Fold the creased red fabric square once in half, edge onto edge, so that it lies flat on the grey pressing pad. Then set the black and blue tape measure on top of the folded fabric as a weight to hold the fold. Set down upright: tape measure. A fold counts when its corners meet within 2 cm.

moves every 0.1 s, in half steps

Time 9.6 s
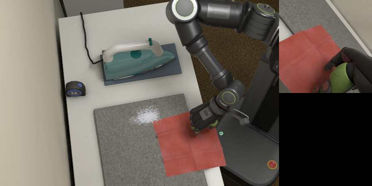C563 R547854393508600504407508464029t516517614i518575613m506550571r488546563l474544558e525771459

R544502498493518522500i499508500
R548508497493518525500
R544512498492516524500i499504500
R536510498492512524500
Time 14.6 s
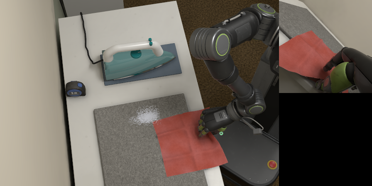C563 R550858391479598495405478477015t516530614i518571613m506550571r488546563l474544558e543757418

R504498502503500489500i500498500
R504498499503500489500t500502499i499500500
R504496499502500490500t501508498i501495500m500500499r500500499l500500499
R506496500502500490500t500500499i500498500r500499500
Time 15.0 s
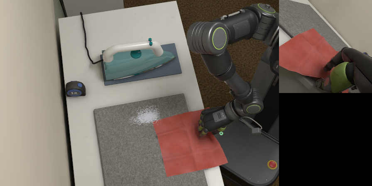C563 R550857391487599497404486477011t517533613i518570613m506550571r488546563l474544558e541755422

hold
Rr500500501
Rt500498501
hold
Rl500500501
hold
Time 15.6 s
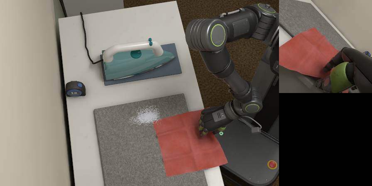C563 R551857391489599498403489477011t516532614i518569613m506550570r488546564l474544558e540754424

Rt501501500i501500500
Rt507507501i504488498
hold
Rt506508500
Rt503510498i502494498
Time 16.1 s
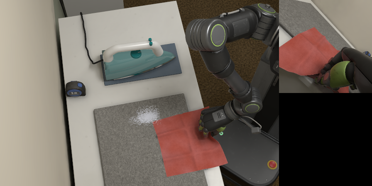C563 R551857391489599498403489477002t522536615i522559612m506550570r488546564l474544558e540754424

Rt502507498i502497499
hold
hold
hold
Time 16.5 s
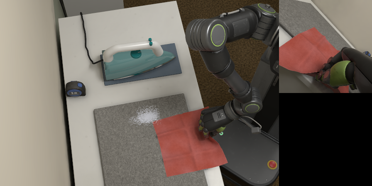C563 R551857391489599498403489477000t524542614i524557611m506550570r488546564l474544558e540754424

hold
hold
hold
hold
hold
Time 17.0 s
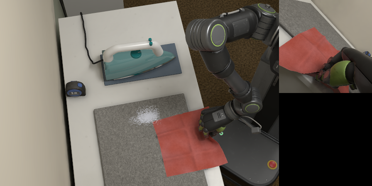C563 R551857391489599498403489477000t524542613i524557611m506550570r488546564l474544558e540754424

hold
hold
hold
hold
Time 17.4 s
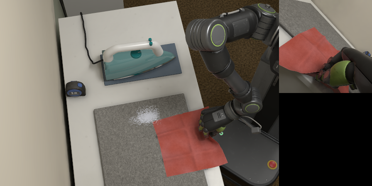C563 R551857391489599498403489477000t524542613i524557611m506550570r488546564l474544558e540754424

hold
hold
hold
hold
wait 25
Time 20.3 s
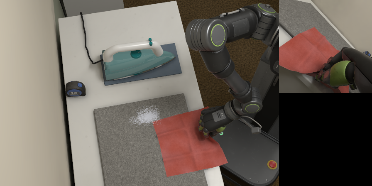C563 R551857391489599498403489477000t524542613i524557611m506550570r488546564l474544558e540754424

hold
hold
hold
R493490498504500486500
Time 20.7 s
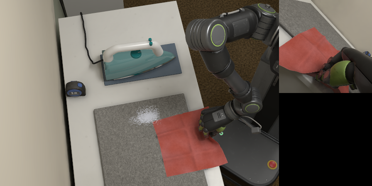C563 R551857391490599498403490477000t524542613i524557611m506550570r488546564l474544558e540754424

R485480498507500475500
R482472498507500466500
R485472498507500466500
R486474494509500468500
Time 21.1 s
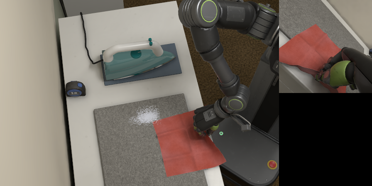C563 R548853391510599502403510477000t524542613i524557611m506550570r488546564l474544558e536749440

R489478494507500472500
R493486495505500482500
R499494499502500493500
hold
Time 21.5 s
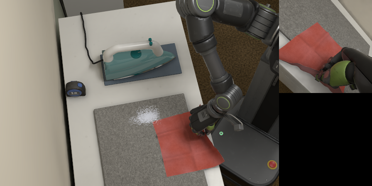C563 R547850390523597506406524478000t524542613i524557611m506550570r488546564l474544558e534749448

hold
hold
hold
hold
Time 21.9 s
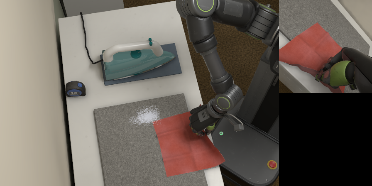C563 R547850390523597506406524478000t524542613i524557611m506550570r488546564l474544558e534749448

hold
hold
hold
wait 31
R489496497502500490500
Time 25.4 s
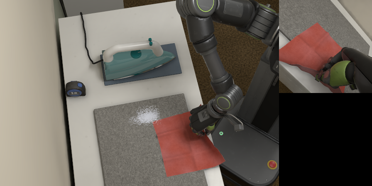C563 R547850390523597506405524478000t524542613i524557611m506550570r488546564l474544558e534749448

R478494493504500480500
R471492491505500476500
R472492493505500476500
R472492493505500479500
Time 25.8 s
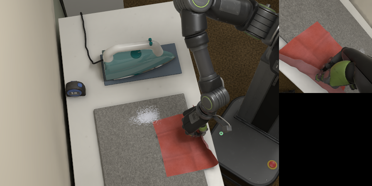C563 R542849389537592509410538479000t524542613i524557611m506550570r488546564l474544558e532752454

R478494493505500482500
R486496496503500489500
hold
hold
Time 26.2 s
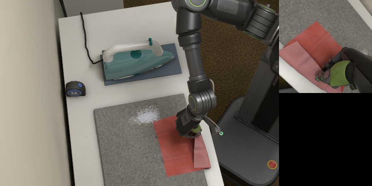C563 R538848388545588511414547480000t524542613i524557611m506550570r488546564l474544558e531755456

hold
hold
hold
hold
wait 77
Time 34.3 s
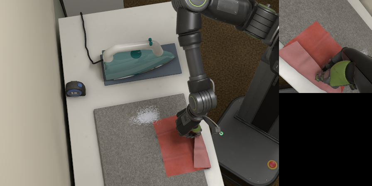C563 R538848388545589511414547480000t524542613i524557611m506550570r488546564l474544558e531755456

R488504495502500490500
R474510492505500479500
R464514490506500473500
R462514491505500476500
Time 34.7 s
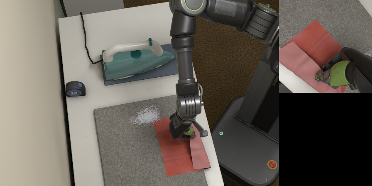C563 R534850387555582513420557481000t524542613i524557611m506550570r488546564l474544558e529758455

R465512491504500480500
R468512491504500486500
R471510491500500492500
R472510493500500494500
